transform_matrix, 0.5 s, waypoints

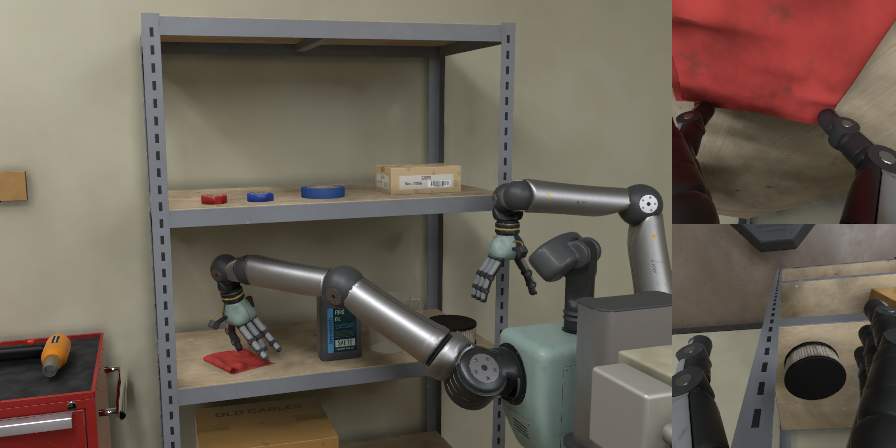R 303 35 189, 0 0 -100, 0 100 0, 126, tips 0 -75 145, 23 74 147, 0 74 147, -23 74 147. L 568 649 19, 11 -23 -97, 86 51 -2, 91, tips 0 39 144, 23 -101 130, 0 -69 147, -23 -102 130. Camera -1202 902 623, 95 -27 -15, -27 -96 -1
right matrix: -1.000 0.001 -0.002 0.303 0.001 1.000 -0.002 0.035 0.002 -0.002 -1.000 0.189; gripper: 0.126; thumb: 0.000 -0.075 0.145; index: 0.023 0.074 0.147; middle: 0.000 0.074 0.147; ring: -0.023 0.074 0.147
left matrix: -0.494 0.863 0.108 0.568 0.831 0.505 -0.232 0.649 -0.255 -0.025 -0.967 0.019; gripper: 0.091; thumb: 0.000 0.039 0.144; index: 0.023 -0.101 0.130; middle: 0.000 -0.069 0.147; ring: -0.023 -0.102 0.130

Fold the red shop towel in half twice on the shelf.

right matrix: -1.000 0.001 -0.001 0.303 0.001 1.000 -0.001 0.036 0.001 -0.001 -1.000 0.189
left matrix: -0.498 0.862 0.095 0.568 0.829 0.506 -0.239 0.650 -0.254 -0.041 -0.966 0.039; gripper: 0.090; thumb: 0.000 0.038 0.145; index: 0.023 -0.104 0.128; middle: 0.000 -0.069 0.146; ring: -0.023 -0.104 0.128
